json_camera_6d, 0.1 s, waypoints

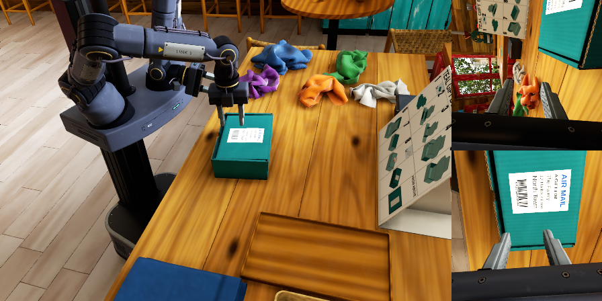R 19 -89 1131, 11 77 62, 99 0 -17, 47. L -14 -220 1299, 96 27 2, -22 72 66, 40. Base. Camera 808, -9 -77 -63
{"right": {"position": [0.019, -0.089, 1.131], "rotation": [0.128, -0.632, 0.764, 0.986, -0.003, -0.168], "gripper": 0.047}, "left": {"position": [-0.014, -0.220, 1.299], "rotation": [-0.166, 0.636, -0.753, -0.220, 0.721, 0.657], "gripper": 0.040}, "base": [0.000, 0.000, 0.000]}

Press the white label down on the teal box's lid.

{"right": {"position": [0.059, -0.102, 1.156], "rotation": [0.146, -0.630, 0.763, 0.983, 0.002, -0.186], "gripper": 0.047}, "left": {"position": [-0.005, -0.244, 1.318], "rotation": [-0.161, 0.639, -0.752, -0.219, 0.720, 0.658], "gripper": 0.040}, "base": [0.000, 0.000, -0.001]}
